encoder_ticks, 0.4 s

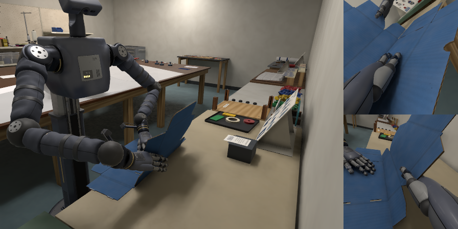R joints 42 35 -41 69 99 -74 -46, 545 -166 865, -30 31 -90, 46 88 15, 29, tips 57 104 74, 25 141 100, 4 154 102, -17 142 101, -39 121 88. L joints 24 47 -80 112 -23 -33 69, 389 68 751, 26 -20 -95, -73 59 -33, 33, tips 55 -104 75, 27 -146 93, 3 -157 97, -18 -148 94, -40 -123 85. Torso joints 732. Base. Camera 1001 -723 1347, -48 81 -34, 86 52 3
2528,2443,1576,2831,3171,1207,1526,29,57,104,74,25,141,100,4,154,102,-17,142,101,-39,121,88,2317,2581,1133,3325,1789,1670,2838,33,55,-104,75,27,-146,93,3,-157,97,-18,-148,94,-40,-123,85,732,0,0,2048

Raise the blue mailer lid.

2500,2512,1553,3023,3159,1181,1836,29,54,105,74,31,143,95,4,153,102,-18,145,97,-39,122,85,2354,2574,1095,3316,1865,1653,2800,17,55,-104,75,29,-138,102,8,-141,114,-16,-137,105,-40,-122,86,731,0,0,2048
